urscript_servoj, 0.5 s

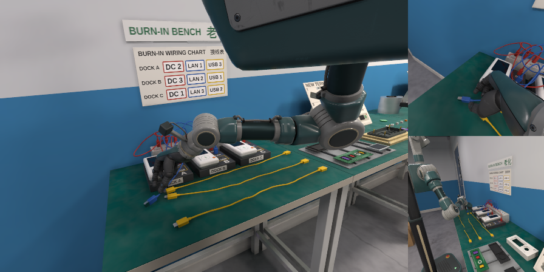R joints 6 32 -42 113 9 -51 68, 449 -9 47, 6 48 -88, 100 -9 2, 12, tips 15 28 125, 15 66 126, 7 44 74, -10 40 66, -22 39 59. Torso joints 775. Base. Camera -6 211 345, 70 -64 -31, -69 -72 -7
servoj([0.1104, 0.5536, -0.7389, 1.9677, 0.1518, -0.8985, 1.1861])
rq_move(224)
set_thumb([0.015, 0.028, 0.125])
set_index([0.015, 0.066, 0.126])
set_middle([0.007, 0.044, 0.074])
set_ring([-0.010, 0.040, 0.066])
set_little([-0.022, 0.039, 0.059])
set_torso([0.775])
set_base([0.000, 0.000, 0.0000])

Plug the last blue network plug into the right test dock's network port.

servoj([0.1129, 0.4692, -0.7698, 1.8531, 0.0751, -0.8628, 1.1775])
set_index([0.015, 0.066, 0.125])
set_little([-0.021, 0.039, 0.059])
set_base([0.000, 0.000, 0.0002])
